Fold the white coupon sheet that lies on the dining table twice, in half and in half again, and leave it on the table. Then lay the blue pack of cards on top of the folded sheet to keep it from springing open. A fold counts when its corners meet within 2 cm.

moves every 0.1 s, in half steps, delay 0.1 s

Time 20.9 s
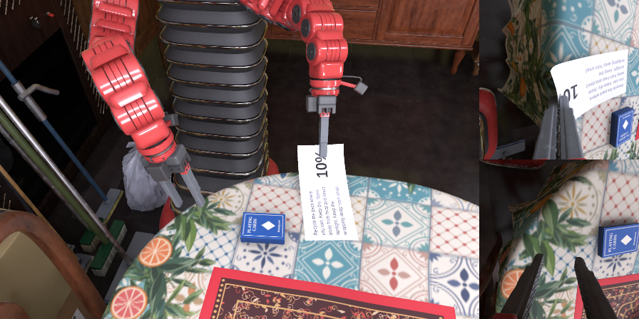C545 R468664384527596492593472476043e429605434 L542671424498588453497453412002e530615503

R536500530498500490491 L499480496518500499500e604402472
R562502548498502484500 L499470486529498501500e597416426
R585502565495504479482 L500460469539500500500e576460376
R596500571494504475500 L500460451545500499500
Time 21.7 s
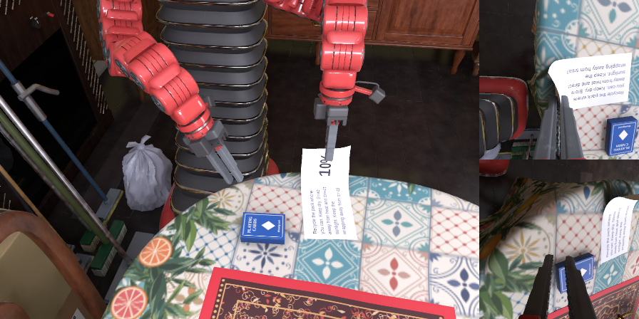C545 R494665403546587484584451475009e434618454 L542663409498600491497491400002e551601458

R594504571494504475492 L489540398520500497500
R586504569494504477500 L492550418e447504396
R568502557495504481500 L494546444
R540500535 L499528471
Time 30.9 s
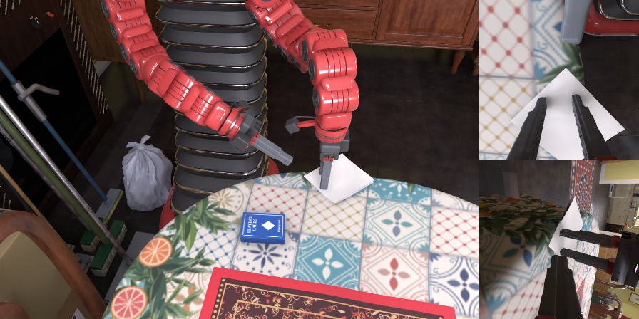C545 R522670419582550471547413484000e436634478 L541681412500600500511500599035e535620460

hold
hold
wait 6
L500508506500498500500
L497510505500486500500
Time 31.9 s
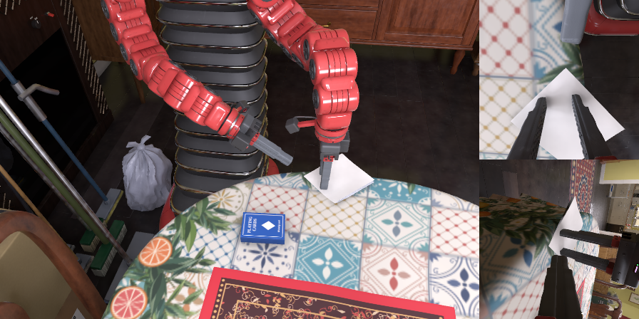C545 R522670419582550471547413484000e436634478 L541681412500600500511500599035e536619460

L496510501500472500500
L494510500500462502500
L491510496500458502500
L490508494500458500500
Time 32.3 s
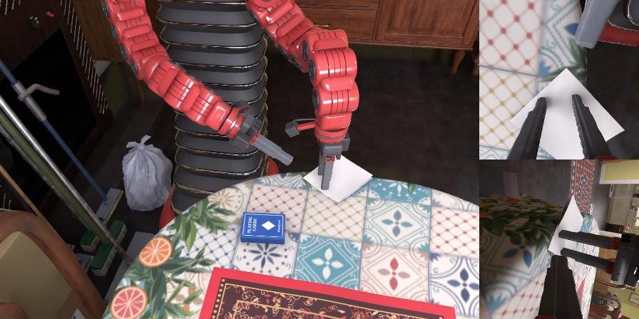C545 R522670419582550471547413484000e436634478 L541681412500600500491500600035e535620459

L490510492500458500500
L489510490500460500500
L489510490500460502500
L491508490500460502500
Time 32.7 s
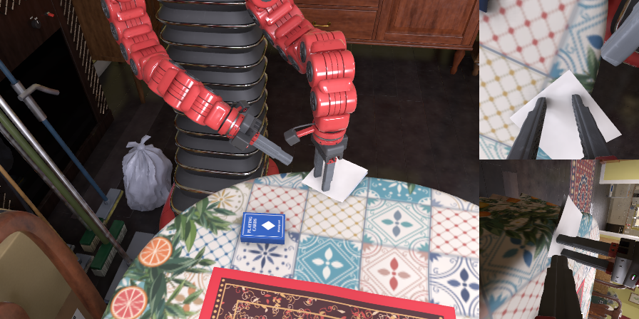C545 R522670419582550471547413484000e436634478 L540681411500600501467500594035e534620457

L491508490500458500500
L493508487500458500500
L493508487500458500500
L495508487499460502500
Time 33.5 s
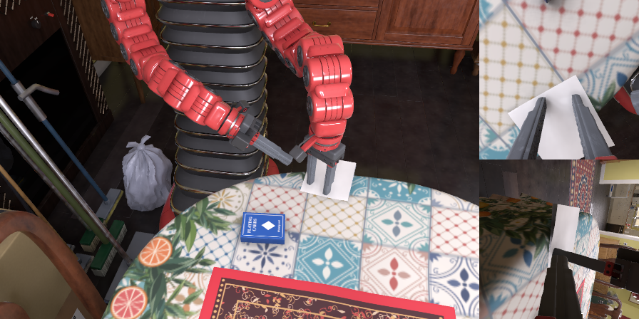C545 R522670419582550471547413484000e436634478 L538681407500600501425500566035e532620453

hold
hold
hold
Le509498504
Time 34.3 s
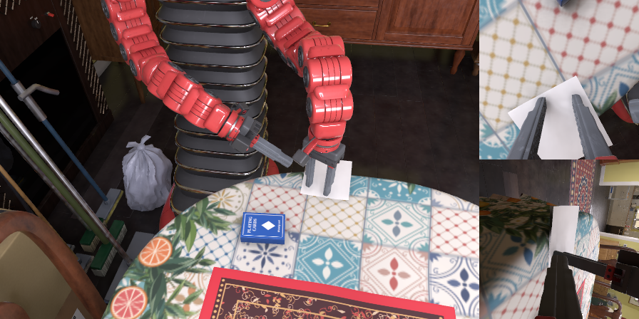C545 R522671414583549475547413486000e436633471 L537681406500600501421500562035e533619453

R553528431
R573534461500494502500
R572528482
R545520491
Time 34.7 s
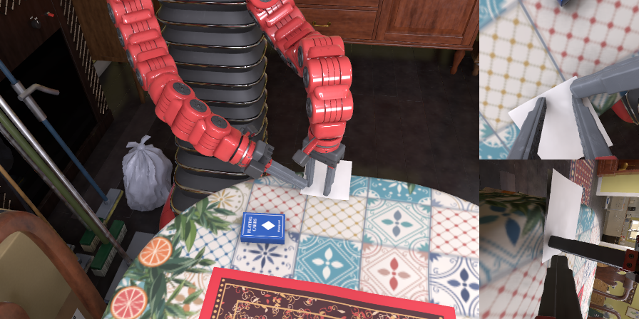C545 R532676403585549479547413489000e447629456 L537681406500600501421500562035e533619453

R522516498
R503516503
hold
hold
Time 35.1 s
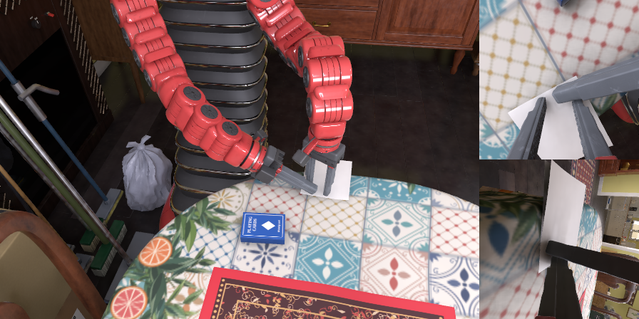C545 R535678403585549479548413489000e450628455 L537681406500600501421500562035e533619453

hold
L500494500e517490504
L503482503498502500503e535476510
L509474510496516499500e549464523
L513472519496530499504e552458534
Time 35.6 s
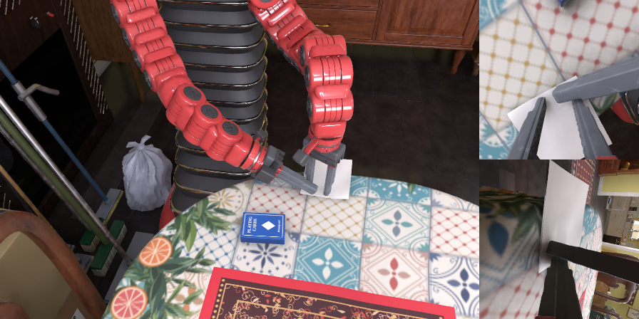C545 R535678403585549479548413488000e450628455 L538679406500600500422500563036e538616455

L515476525494542500500e551456539
L515478525494544500500e547454540
L513480526493546498500e537460540
L511482526493544498504e526470539
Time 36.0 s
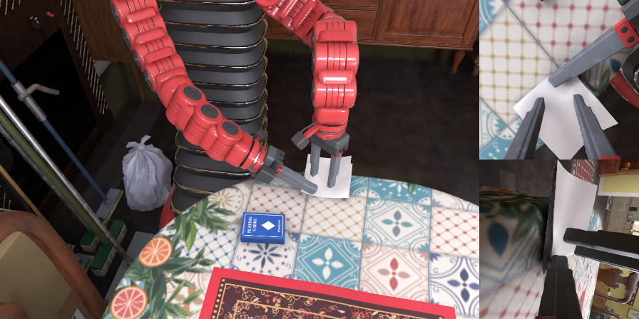C545 R535678403585549479548413489000e450628455 L541675410501600496440503580040e547607462

L510484522493544498500
L512486522493544498503
L511490520493546498500e507498535
L509490518493546498503e503504534
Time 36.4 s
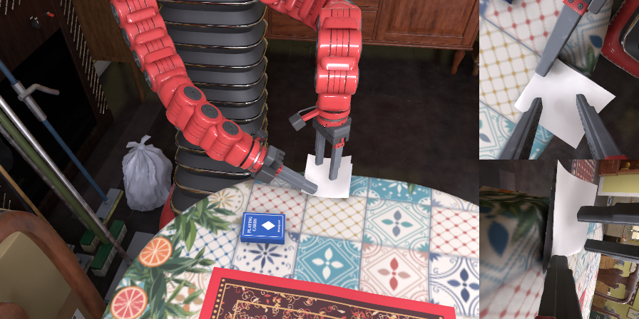C545 R535678403585549479548413489000e450628455 L543672414501600492465508593047e550604469

L506492517493544498500e504498532
L506492517493544498503e504498532
L506494517493544498500e500502533
L509494518493544498503e500504533
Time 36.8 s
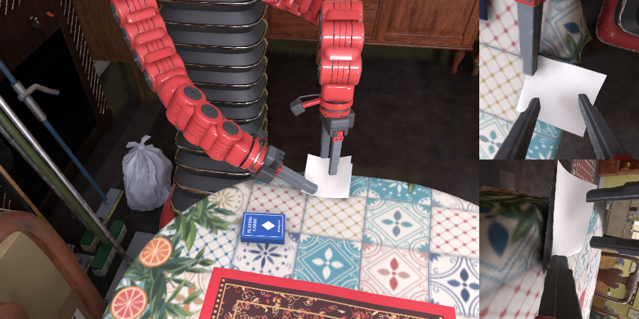C545 R535678403585549479548413489000e450628455 L544671417499599487493513599053e550604475

L507494519493544498500e502502531
L506494517493542498500e498508525
L503496514496530499500e496510517
hold
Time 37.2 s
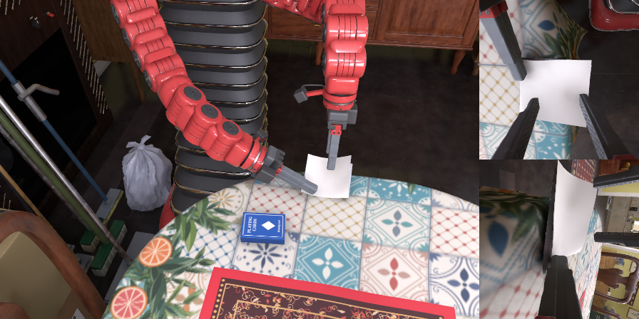C545 R535678403585549479548413489000e450628455 L546670420497599483520517596056e550605481

hold
hold
hold
L501492512486500503508
L504486524471500507513e478510586
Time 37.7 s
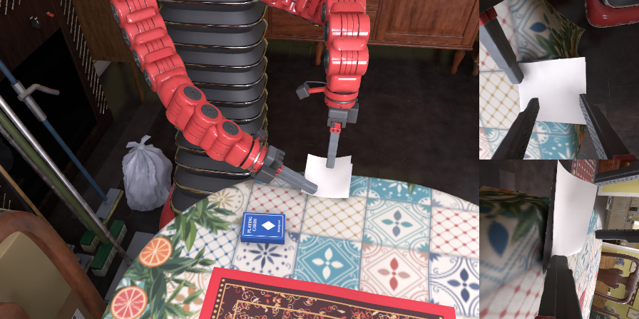C545 R535678403585549479548413489000e450628455 L546670420496598483524518596056e550606482

L506488533461500510500e461516617
L506494533457500511500e444528615
L506508532457500509500e433538602
L505524530457500509495
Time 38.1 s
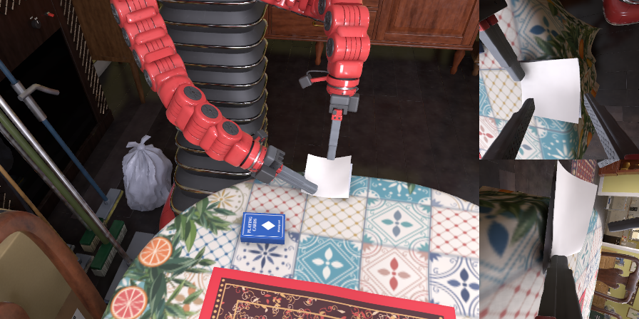C545 R535678403585549479548413489000e450628455 L547669426490592461522540589069e542610502

L506542517457498509500
L503556505461498508487
L497550480472498505500
L491536463486498501476
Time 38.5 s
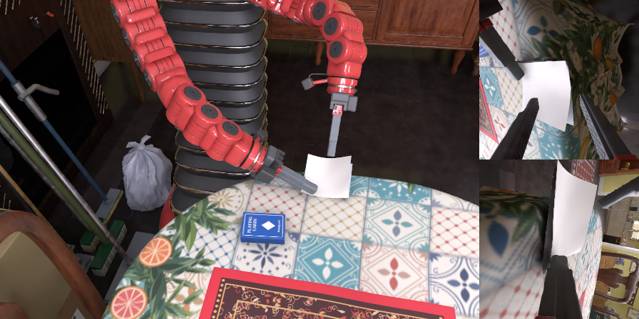C545 R535678403585549479548413489000e450628455 L548677428484578440519562576056e532619511

L491518465
L493506479
L499500494500500498500
hold
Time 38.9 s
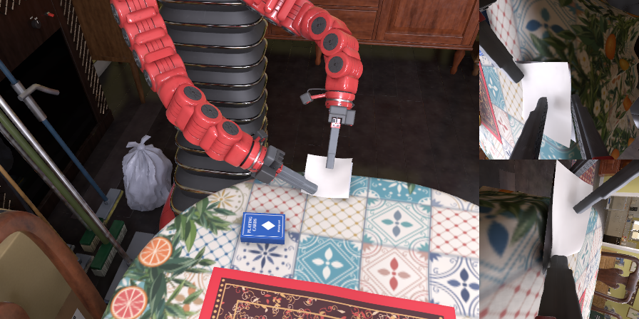C545 R535678403585549479548413489000e450628455 L546680422484576437518565574032e532622508

hold
L499498502500500500480
L499496502
hold
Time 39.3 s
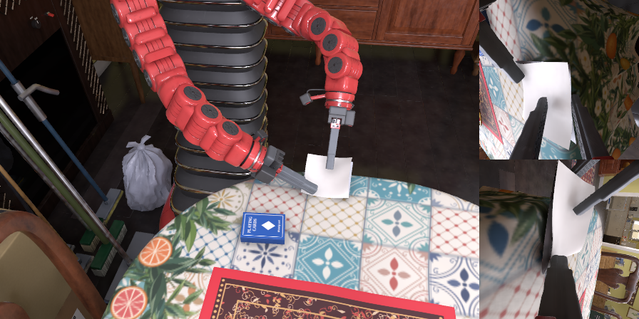C545 R535678403585549479548413489000e450628455 L546680422484576436518565573022e532622508

hold
hold
hold
L500498500500500500494
L500496500500500500494
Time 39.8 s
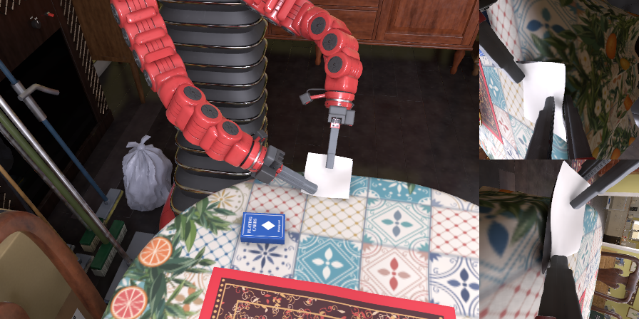C545 R535678403585549479548413489000e450628455 L546680422484576436518565573008e532622508

hold
L499496502500500500495
L499496502
hold
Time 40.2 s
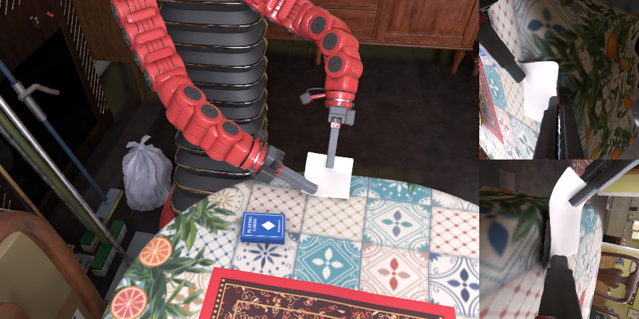C545 R535678403585549479548413489000e450628455 L546680422484576437518565573002e532622508

hold
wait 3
R500496500
R504490499
R518488498
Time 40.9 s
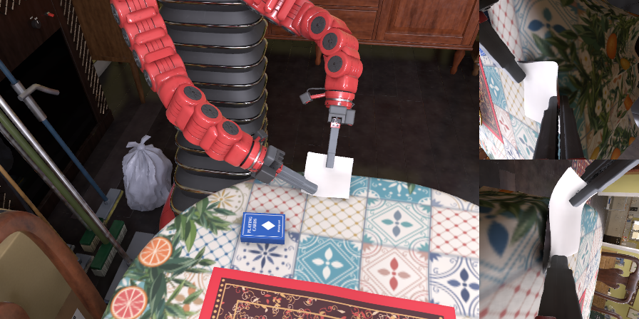C545 R536678403584550479548413488000e450628455 L546680422484576437518565573002e532622508

R531490498
R533496500
R527498499
R515506502
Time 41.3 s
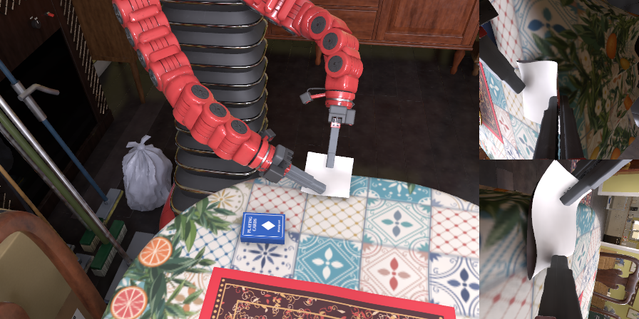C545 R541677402584549479548413489000e454625453 L547680422484576437518565573002e532622508

R505512505 L498496500502500500500
R499508502 L497484497514500497500
L494474493529500493500
R498504500 L493468489539500492500
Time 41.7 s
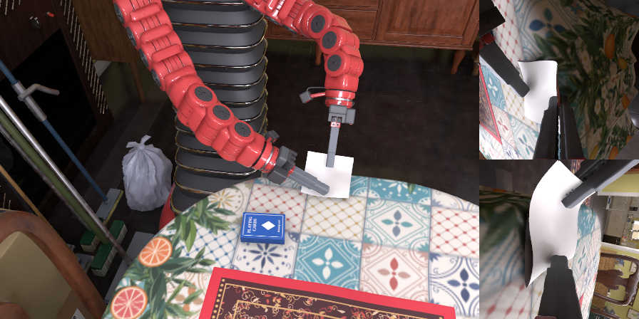C545 R542678402585549479548413489000e455625452 L546677422486581443520559578002e534619506

L497472486543500491500
L499476486543500491500
L498480484543500491500e553470398
L498480482543500491500e555460391
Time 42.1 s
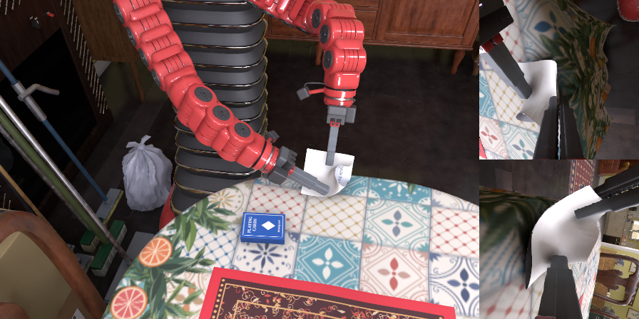C545 R542678402585549479548413489000e455625452 L545673419492594466522535591002e542614491

L498480482541500492500e550458388
L497484488529500493500e531470418
hold
hold
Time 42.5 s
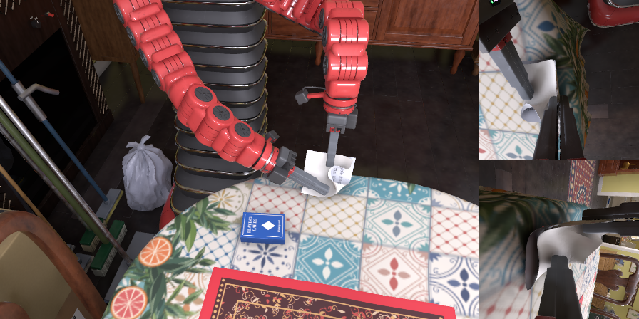C545 R542678402585549479548413489000e455625452 L545671417497599484524516596002e548608476

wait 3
L500498500
hold
hold
L502504508486500503500
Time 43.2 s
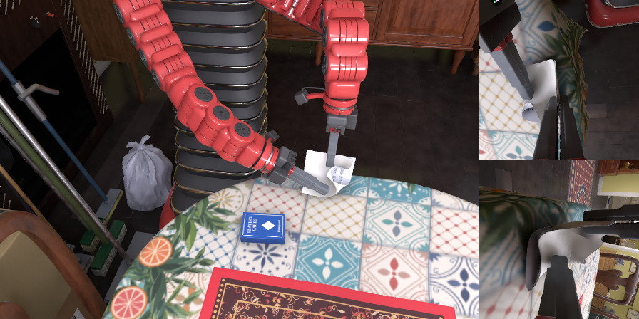C545 R542678402585549479548413489000e455625452 L545671416496599485524516596002e548608476

L503510514471500507500
L503516520459500510500
L503516520457500509500
L502516518455500509500
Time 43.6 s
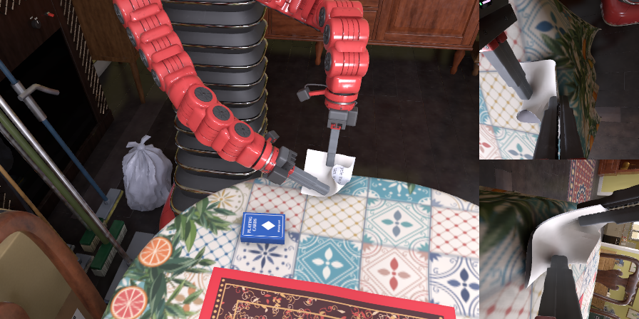C545 R542678402585549479548413489000e455625452 L546674419491594466523535591002e545611491

L502520516455500509500
L503522514455498509500
R496502501 L503526514458498506500
R490492502 L502518508472498503500
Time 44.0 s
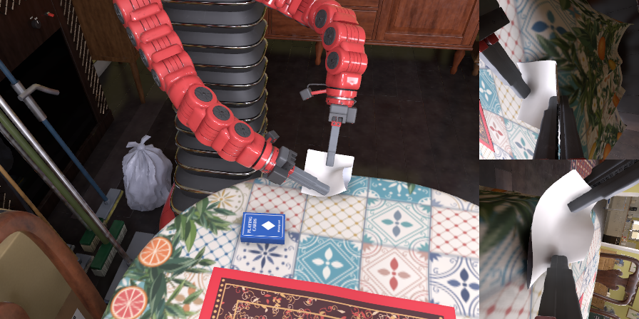C545 R542678402585549479548413489000e455625452 L546678422485580443519559578002e538616507

R479478505502500501500 L501510506
R453462510508506500500
R428456516516510500500
R420458516526516498500e427514529 L497496503498500500500
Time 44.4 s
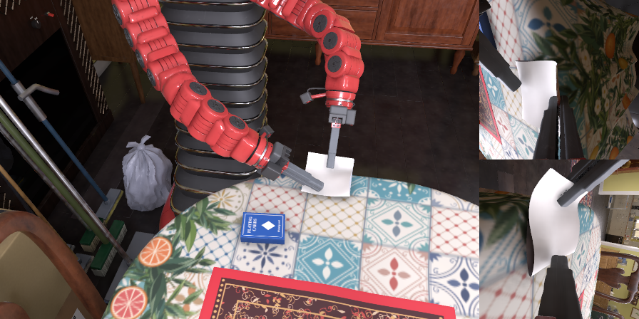C545 R535673403583551479548414483000e448628457 L547679422485577438518564575002e536618509

R425466515534518496500
R436476508538522495500
R440480501538522497510
R444480491538522497508
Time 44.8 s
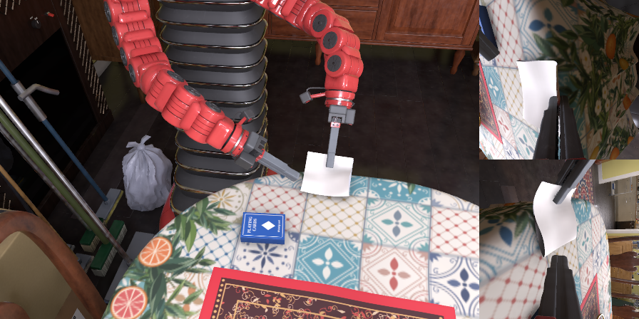C545 R522668405582554479543419459003e438629460 L546679422485577438518564574002e535618509

R445486487540522496509
R449488478538522497500 L499498502
R451490471538522497511
R454494464539522498500
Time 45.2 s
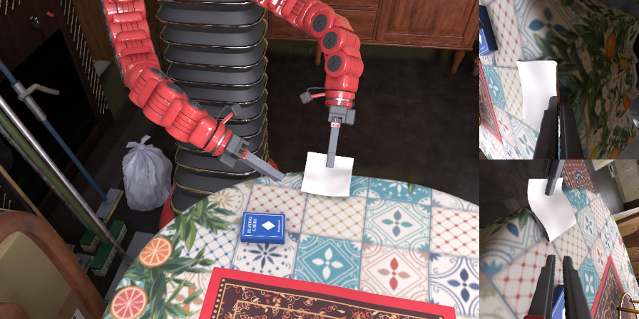C545 R513666401580557481533432435010e433627457 L546679422485577438518564574002e535618509

R454496458539522498519
R454496456539522498500
R456496455539522498516
R456498455539524498500
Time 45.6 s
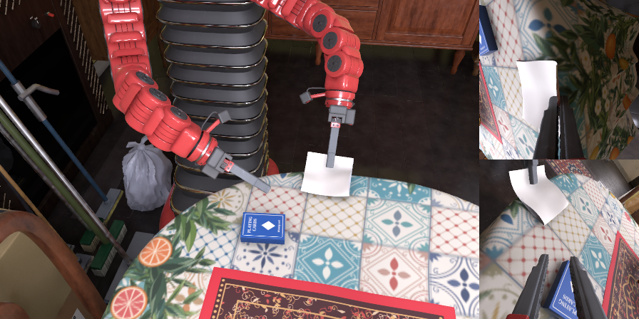C545 R504666393579560484521450416039e430624450 L546679422485577438518564574002e535618509

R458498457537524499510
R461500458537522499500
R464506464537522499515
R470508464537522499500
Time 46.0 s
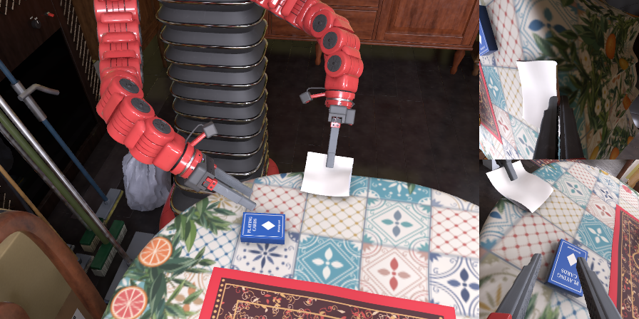C545 R497667385578561488508471405063e428620441 L546679422485577438518564574002e535618509

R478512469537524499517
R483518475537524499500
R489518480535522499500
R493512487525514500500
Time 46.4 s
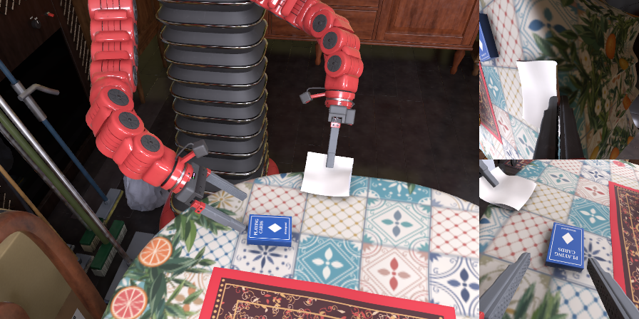C545 R494670380578562491493495400080e427615433 L546679422485577438518564574002e535618509

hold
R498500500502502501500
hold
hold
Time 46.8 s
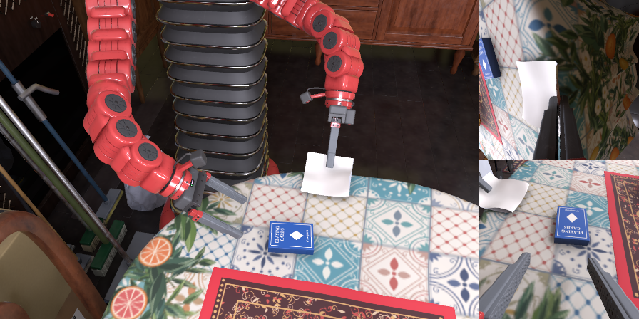C545 R494671379577563492490500401080e428614431 L546679422485577438518564574002e535618509

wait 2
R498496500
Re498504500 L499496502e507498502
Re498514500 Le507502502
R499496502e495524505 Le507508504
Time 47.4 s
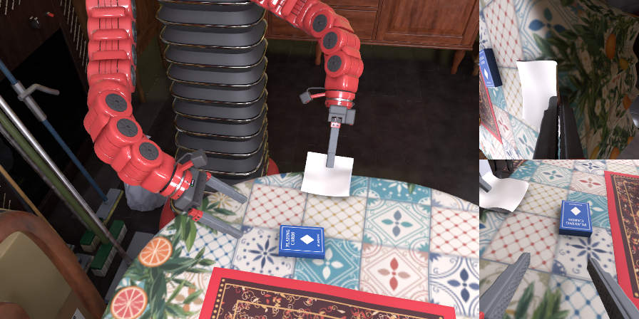C545 R494671379577563492490500401080e428615431 L546679422485577438518564574002e536618509

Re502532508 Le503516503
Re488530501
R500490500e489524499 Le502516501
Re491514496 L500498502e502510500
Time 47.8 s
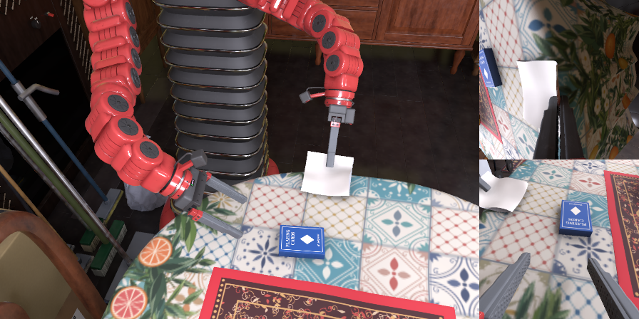C545 R494671379577563492490500401080e428619432 L546679422485577438518564574002e537620510

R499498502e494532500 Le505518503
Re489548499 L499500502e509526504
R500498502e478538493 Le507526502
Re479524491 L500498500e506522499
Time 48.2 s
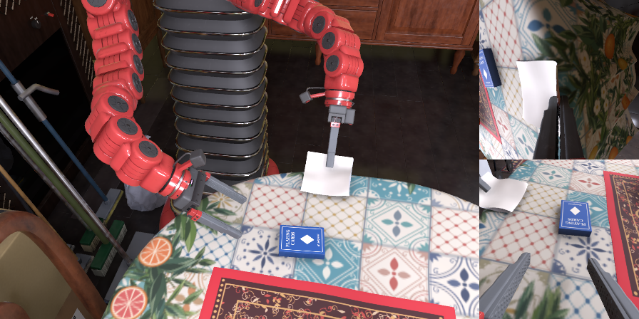C545 R493671379577563492490500401080e428626433 L546679422485577438518564575002e537624511

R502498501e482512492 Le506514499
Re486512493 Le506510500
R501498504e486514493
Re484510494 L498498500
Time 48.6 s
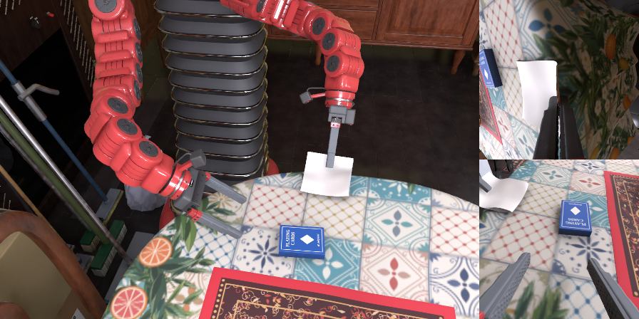C545 R494671379578563492490500400080e427628432 L547679422485577438518564575002e538626511

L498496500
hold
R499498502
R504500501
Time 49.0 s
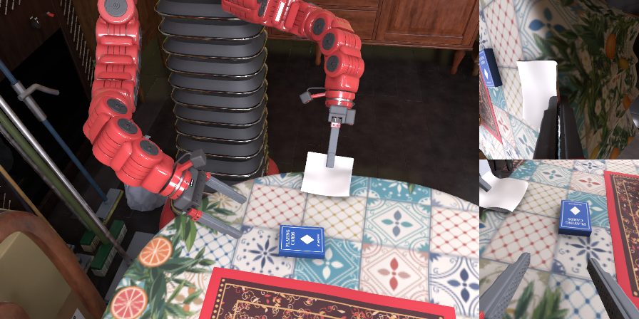C545 R493671379577563492490500401080e425627432 L546679422484577438518564574002e538626511

R531500492500504500500 L499498502
R559500481500508500500
R580498474500510500500
R581498469498512500500
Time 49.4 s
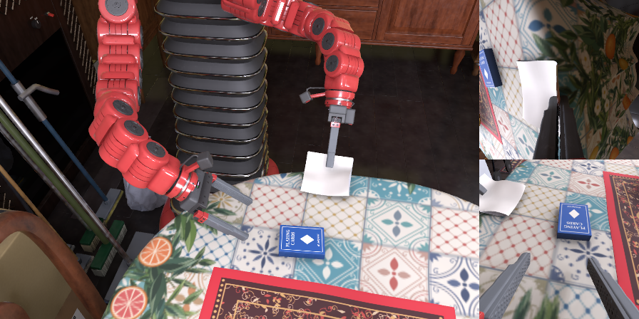C545 R500671377577563491487501401080e432625430 L546679422485577438518564574002e538626511

R572500474498510500500
R559500479498510500500
R536498487
hold
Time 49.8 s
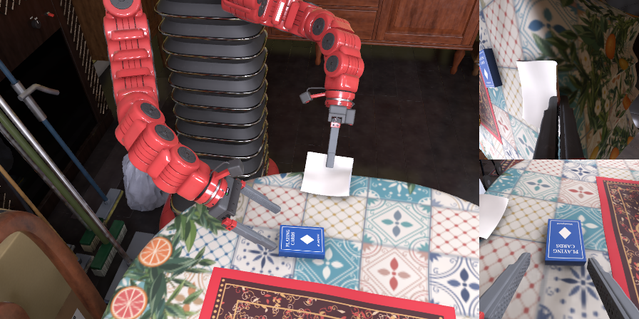C545 R513672372577563487482501402080e441621426 L546679422485577438518564574002e538626511

R500498500
hold
hold
hold
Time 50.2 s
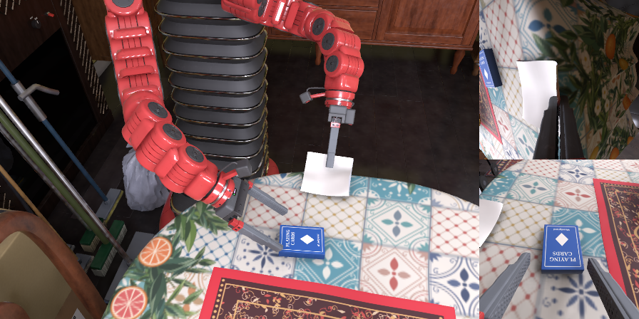C545 R514672371576563485481500402080e442622427 L546679422485577438518564574002e538626511

hold
hold
R498496500
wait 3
R514514499
R530530495
R536536495
